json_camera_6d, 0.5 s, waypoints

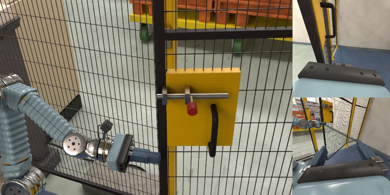R -359 407 575, 87 -26 41, 47 25 -85, 94. L 25 162 945, 97 12 -21, -24 70 -68, 0. Camera 1621, -5 -81 -58
{"right": {"position": [-0.359, 0.407, 0.575], "rotation": [-0.117, -0.934, -0.336, 0.471, 0.246, -0.847], "gripper": 0.094}, "left": {"position": [0.025, 0.162, 0.945], "rotation": [-0.068, -0.706, -0.705, -0.237, 0.697, -0.676], "gripper": 0.000}}

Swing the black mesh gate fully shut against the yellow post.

{"right": {"position": [-0.359, 0.407, 0.574], "rotation": [-0.118, -0.934, -0.336, 0.473, 0.245, -0.847], "gripper": 0.094}, "left": {"position": [0.070, 0.163, 0.939], "rotation": [0.129, -0.701, -0.702, 0.093, 0.713, -0.695], "gripper": 0.000}}
